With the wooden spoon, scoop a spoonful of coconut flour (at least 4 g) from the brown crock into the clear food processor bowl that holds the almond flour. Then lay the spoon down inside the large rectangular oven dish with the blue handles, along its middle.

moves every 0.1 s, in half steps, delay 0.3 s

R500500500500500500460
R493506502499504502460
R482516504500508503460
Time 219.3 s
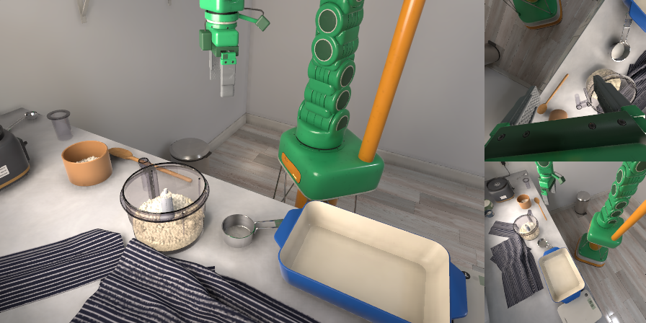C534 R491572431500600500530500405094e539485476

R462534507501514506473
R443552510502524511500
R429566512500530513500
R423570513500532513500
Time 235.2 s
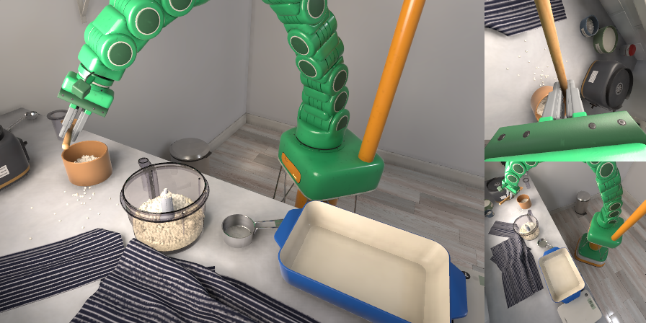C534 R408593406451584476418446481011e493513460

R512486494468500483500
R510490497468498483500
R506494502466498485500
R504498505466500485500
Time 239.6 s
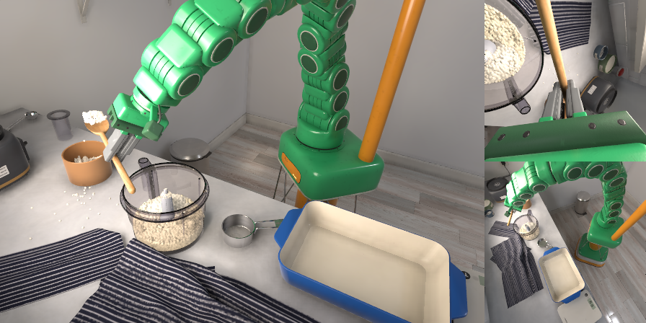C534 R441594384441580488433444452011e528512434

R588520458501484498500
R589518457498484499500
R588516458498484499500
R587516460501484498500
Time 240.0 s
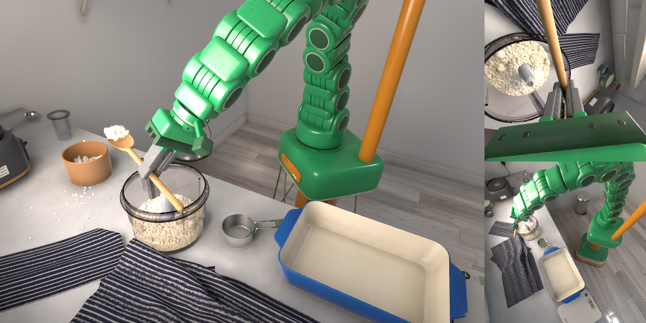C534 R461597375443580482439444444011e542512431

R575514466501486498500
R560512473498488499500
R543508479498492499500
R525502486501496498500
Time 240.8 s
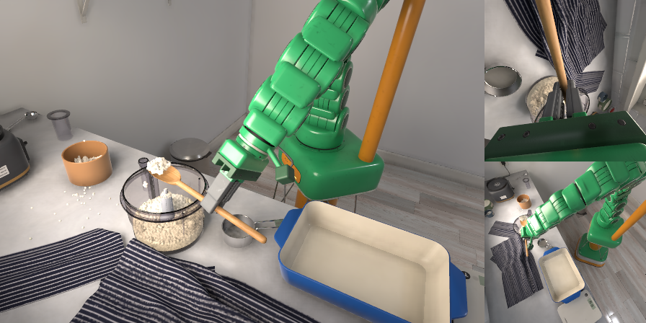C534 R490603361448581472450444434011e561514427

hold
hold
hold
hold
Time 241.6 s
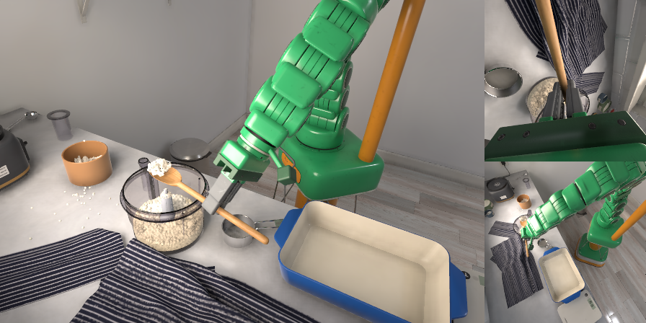C534 R491603361448581471450444433011e561514427

R500468500480500473500
R498464503477500470500
R495464506477500470500
R491466508477500470500e407482575
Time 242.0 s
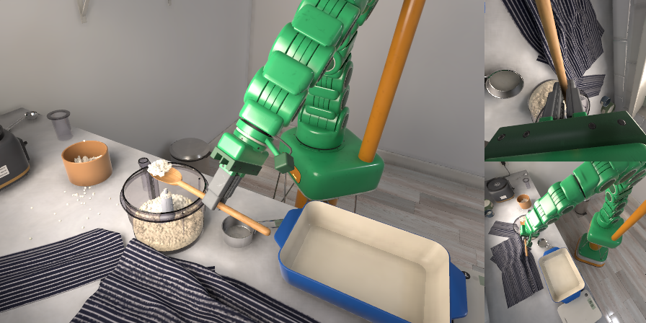C534 R491600361455583465445444438011e555509432

R488466509479500472500e408492576
R487464510479500472500e411502576
R483464512477500470500e417510575
R479468514477498470500
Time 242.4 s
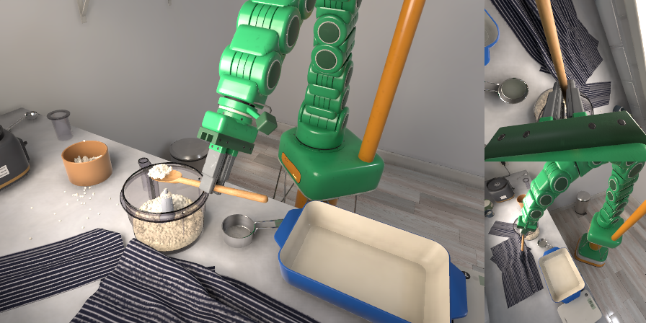C534 R489592362474583451433448447011e536503448

R478470516479498472500
R477472518479500472500
R474474521477500470500
R470476523477500470500
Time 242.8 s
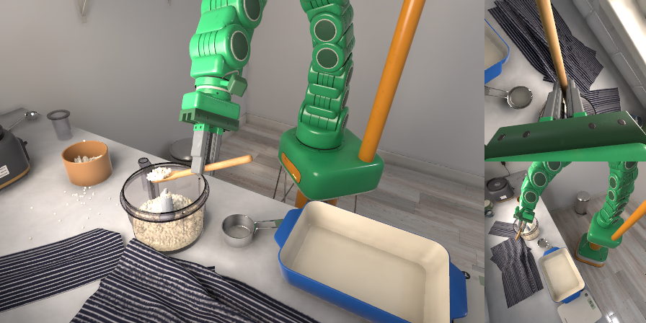C534 R485584365492578438422456455011e517505464

R466474522477500470500
R465476524479500472500
R466478525480500473500
R472482521482500477500
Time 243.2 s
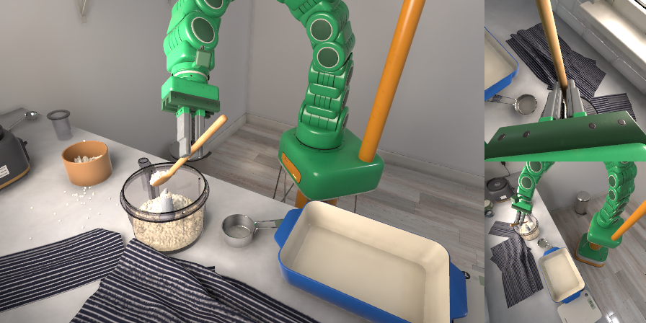C534 R479579370508566425413468462011e502513479

R481488516488500483500e476528522
R490494507493500492500e490510507
Re497500500
hold
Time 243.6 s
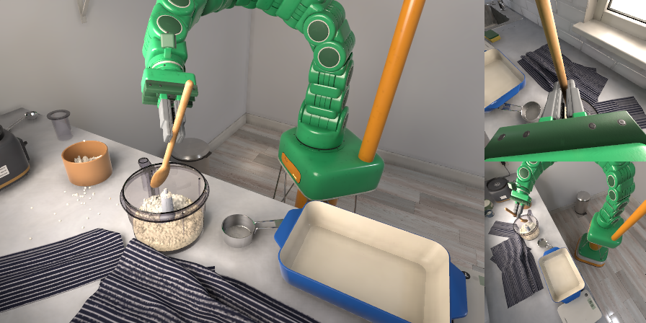C534 R472574376520551416408480466011e491525490

hold
hold
hold
hold
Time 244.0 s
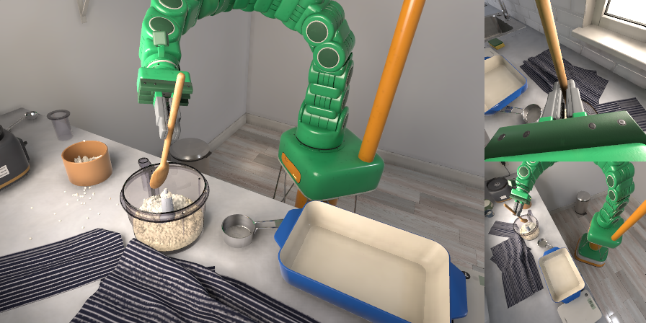C534 R470573377522548415407482467011e490526491

hold
R510494493504500505500
R522488484510500513500
R538482473517498520500
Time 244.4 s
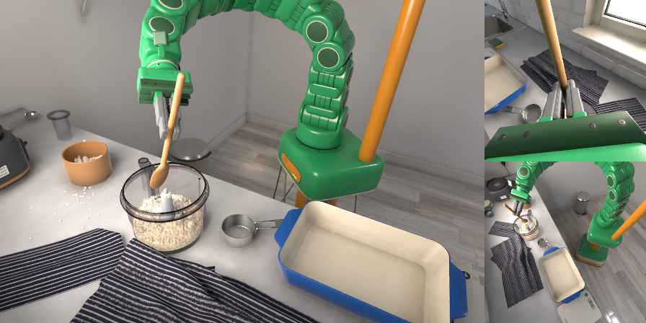C534 R470573377522548415407482467011e490526491

R551482468519498524500
R568490466520498527500
R582500467518496526500
R589508467516494525500
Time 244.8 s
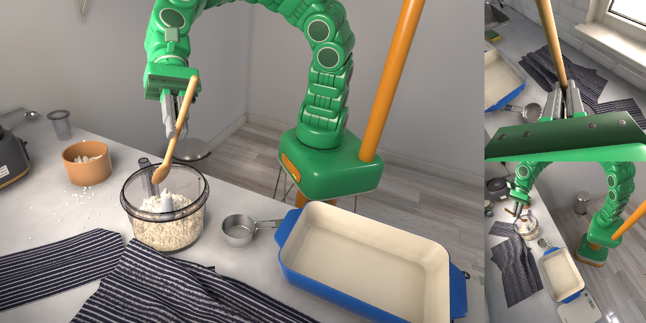C534 R476571373518556419410477464011e496517486

R593512469516494522500
R592514474516494519500
R592520476516492519500
R594526478517490518500
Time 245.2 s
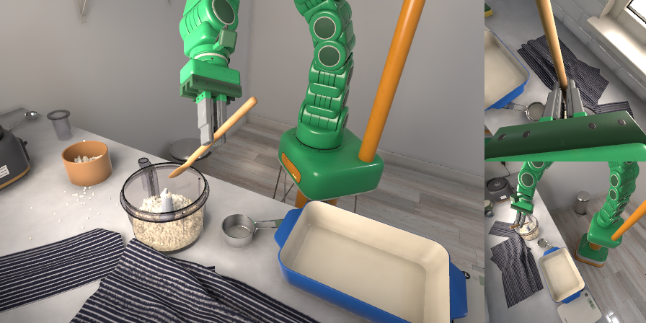C534 R493571365507569428417465458011e514503473

R593528479516490515500
R592530481516490515500
R590532482518490513500e581500451
R590536482519490512500
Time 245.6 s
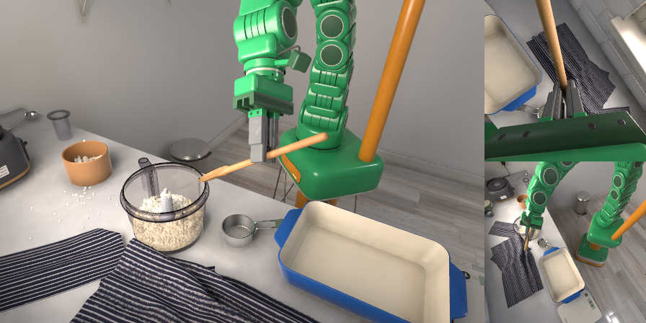C534 R514575359500578438425459448011e535497461

R589538484517490510500
R590540487520490510500
R590542490520490510500
R587546490520492510500
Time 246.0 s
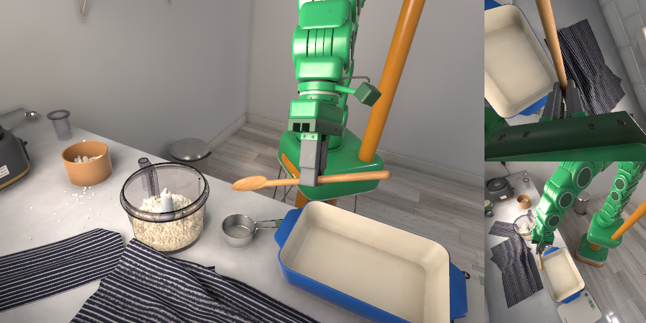C534 R535583355496586449434459437011e554496449

R586552489520492510500
R582556491521492508500
R578560493520492507500
R563572492515494506500
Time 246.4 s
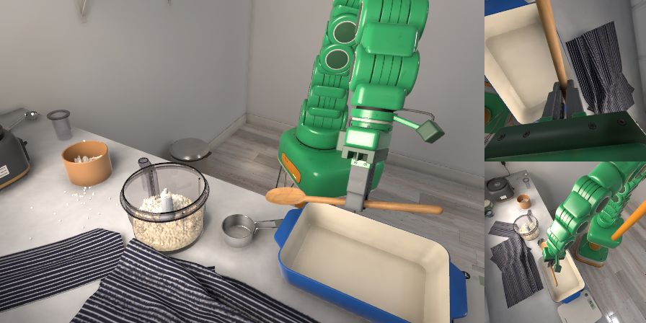C534 R554592352491592461442464427011e574500438

R548582496512496507500
R522586501
R504586505502498501500e500540470
R495562504e491528478
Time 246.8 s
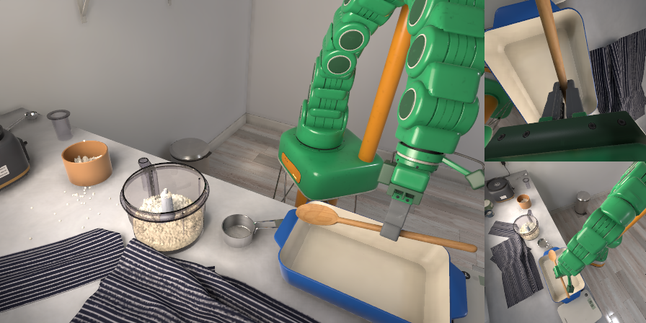C534 R572607350487596475448471419011e590509427

R496538505
R498516503500500500500
hold
hold
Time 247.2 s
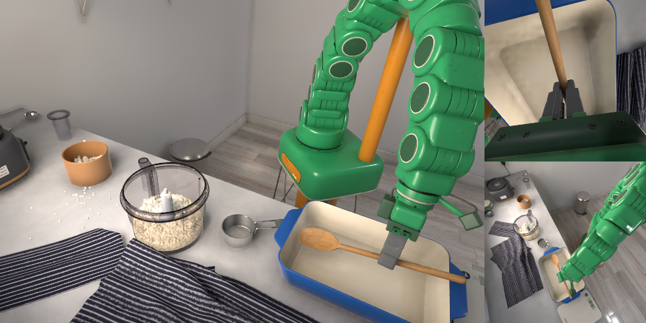C534 R574624351485596478450473418011e593518420

hold
hold
R501500498
R504506498
R504508498
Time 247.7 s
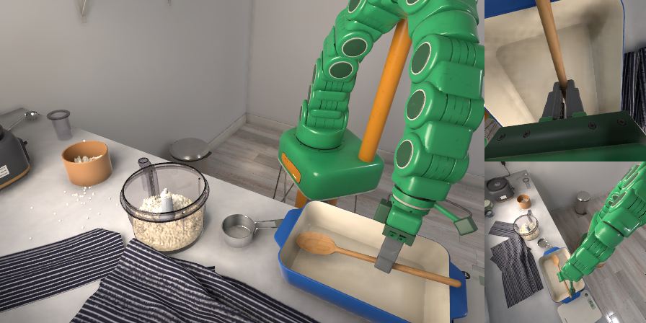C534 R574626351485596478450473418011e593519419

R503508500
R504510501
R506510499502498501500
R504508498
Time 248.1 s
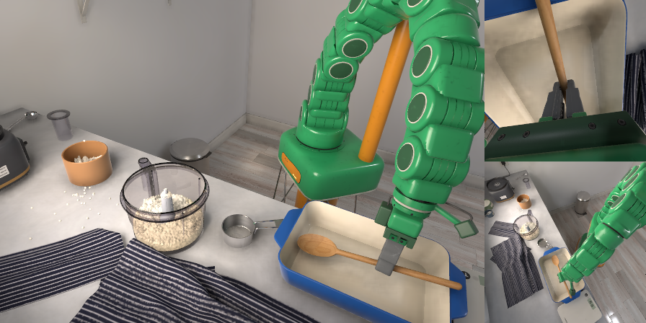C534 R574628350485596478450473418011e593520419

R502510501
R499498502
R499496502502500501500
hold
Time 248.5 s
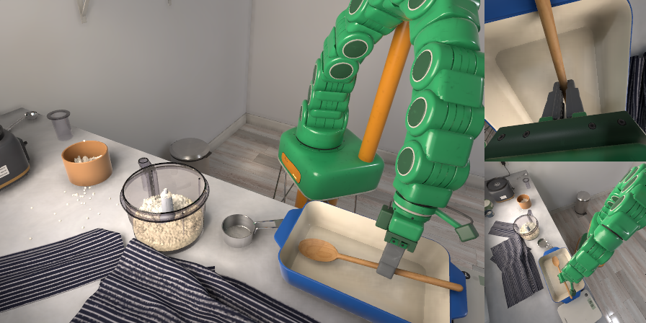C534 R575630350486596477450473418010e593521418

R500500500
hold
hold
R500500500500500500514
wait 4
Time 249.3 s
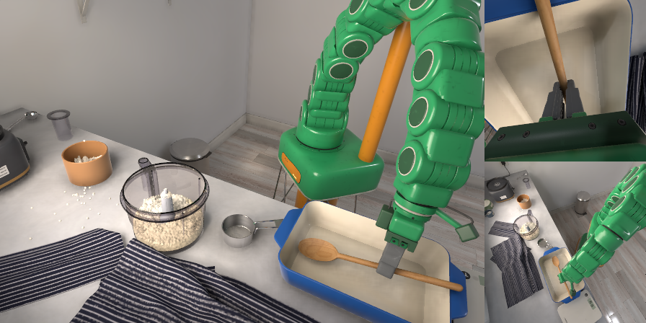C534 R575629350485596478450473417010e594521418

hold
R500494503500500500513
R504480505
R504462508500500500519
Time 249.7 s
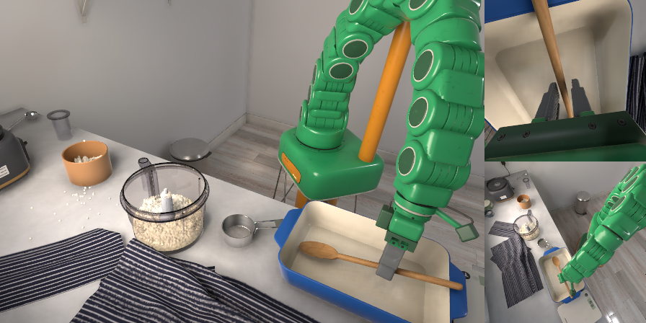C534 R575629350485596478450473417024e594521418

R504438508
R504418505500500500524
R502412504
R500418500502500501523
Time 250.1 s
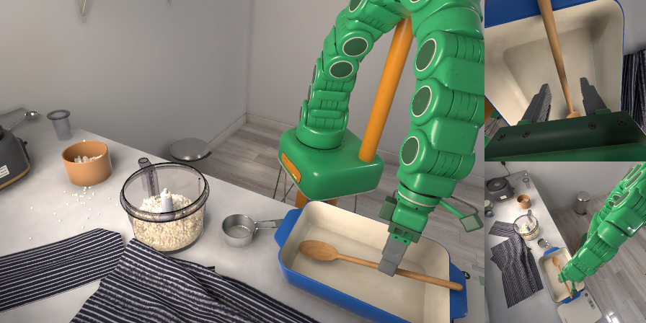C534 R576623352485596478450473417057e594518420

R498432499
R498452499500500500500
R499478502
R500494500
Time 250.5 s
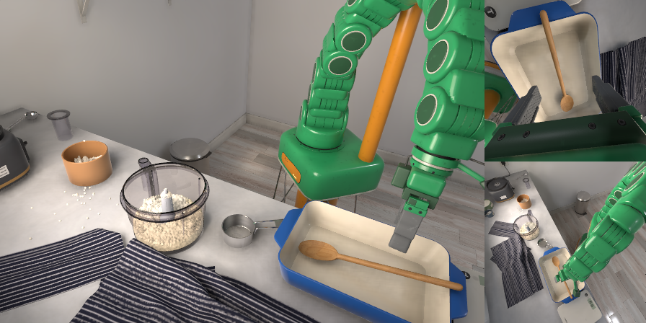C534 R576605352485596478451473417094e595509427

hold
hold
R486498505500502500500
R467496511501506498500
R438496519502510497500
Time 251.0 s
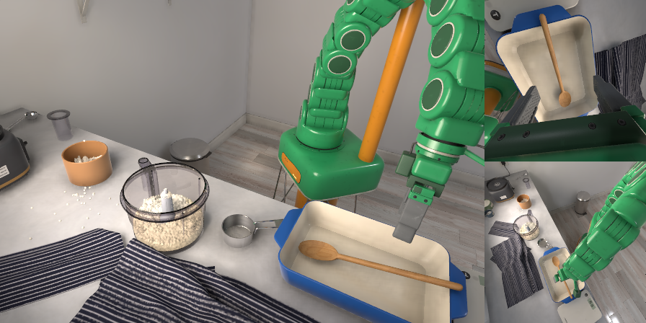C534 R576601352485596478451473417094e594507429

R417494528502514497500
R406494532501518496500e432484511
R401494533501518496500
R399494532502518497500
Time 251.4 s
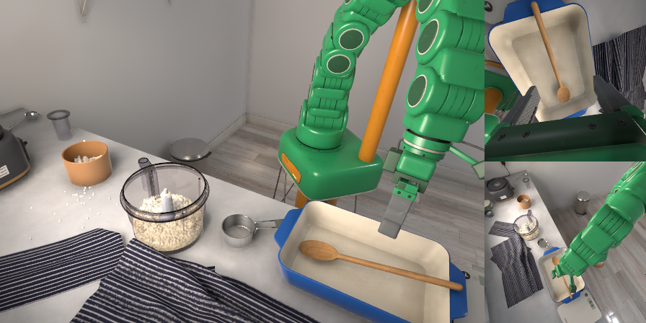C534 R569600355485597479447474419094e589505430

R396492532504518498500
R398494534504518498500
R398496534502518497500
R399496532502518497500
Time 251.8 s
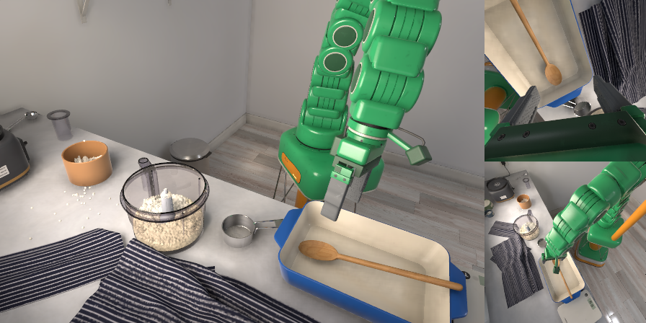C534 R547598361486597482436477427094e574502433

R398496534502518497500
R397498535504518495500
R398498534504518495500e418502509
R399498532502518497500e422504511
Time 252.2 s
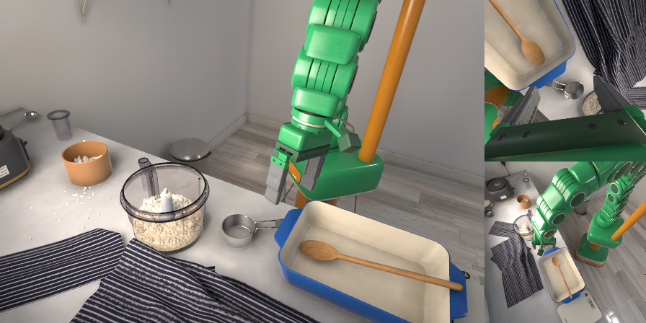C534 R524597368487598485426480436094e559501435

R397496531501518498500
R395496531501518498500
R398498534502518497500
R401500533502516497500
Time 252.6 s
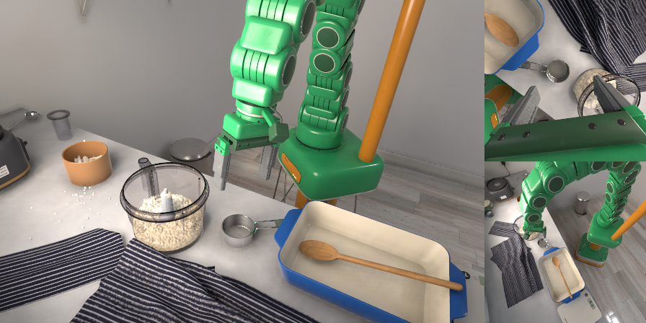C534 R502597376489599489417485446094e541502437

R397500531502516497500
R396502532502518497500
R396502532502518497500
R399506529501518498500
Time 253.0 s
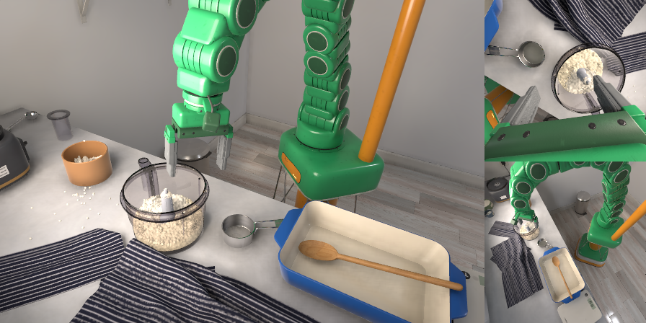C534 R479596383491599492410488458094e524504439

R400508530501518498500
R399510532502518497500
R400514530502518497500
R402518532501518498500
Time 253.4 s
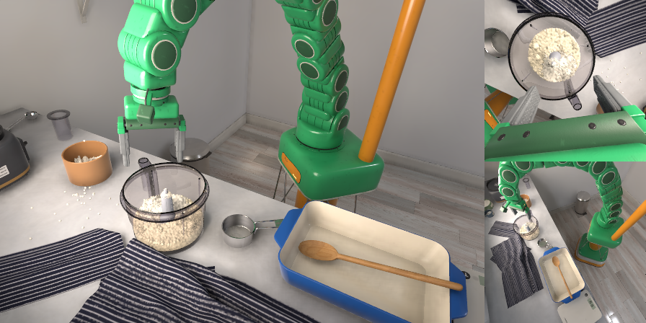C534 R456597390493600495405492470094e506510440

R400524530501518498500
R406532530502516497500
R406544530502516497500
R414552528501518498500
